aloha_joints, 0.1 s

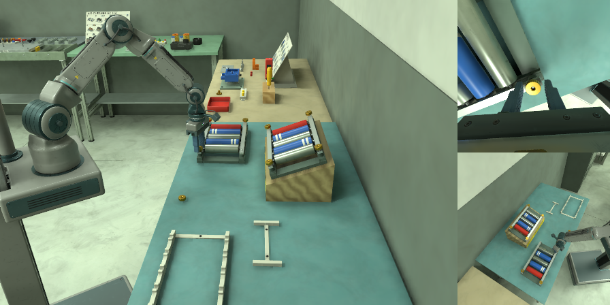R joints -25 51 -33 100 40 42 25, 587 12 916, 0 0 -100, -81 -58 0, 36. Torso joints 614. Base. Camera -36 -1312 1637, 44 77 -46, 86 -51 -3
[-0.442, 0.884, -0.584, 1.744, 0.691, 0.730, 0.443, 0.33, 0.614, 0.000, 0.000, 0.000]

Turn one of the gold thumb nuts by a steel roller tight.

[-0.359, 0.846, -0.462, 1.744, 0.555, 0.685, 0.014, 0.33, 0.614, 0.000, 0.000, 0.000]
